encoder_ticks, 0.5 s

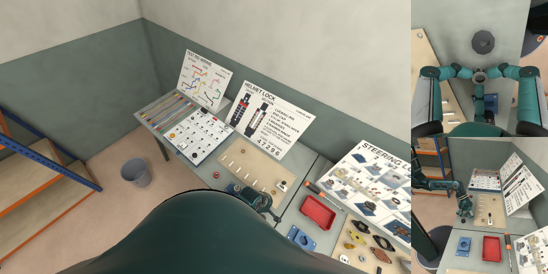R joints 47 -11 107 -24 -64 -140, 248 -240 3, 0 0 -100, -13 99 0, 28, tips 0 -23 135, 20 12 135, -19 11 135. Torso joints 749. Base. Camera 102 -2 833, 57 -1 -82, -2 -100 0
2584,1923,3264,1771,1323,452,28,0,-23,135,20,12,135,-19,11,135,749,0,0,2048

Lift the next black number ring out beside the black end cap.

2583,1921,3254,1766,1335,459,34,0,-26,135,23,13,135,-21,12,135,749,0,0,2048
